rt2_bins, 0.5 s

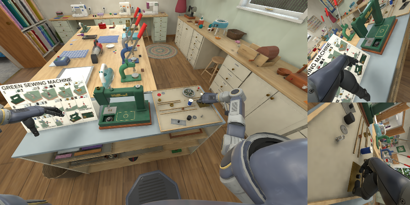R 535 -492 12, 44 -18 -88, 38 92 0, 14, tips 17 27 106, 17 68 108, 6 43 75, -10 40 66, -21 39 59. L 448 435 175, 0 0 -100, -79 62 0, 96, tips 15 12 123, 21 -106 124, 4 -106 125, -13 -107 122, -28 -104 102. Base. Head -11 50. Camera 109 -15 624, 63 -13 -76, -20 -98 0

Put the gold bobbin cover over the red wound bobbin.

0 128 127 127 128 128 128 237 129 132 128 129 125 128 128 128 128 128 128 128 128 128 128 128 128 128 128 128 128 0 128 128 128 128 128 128 128 128 128 128 128 128 128 128 128 128 128 128 128 128
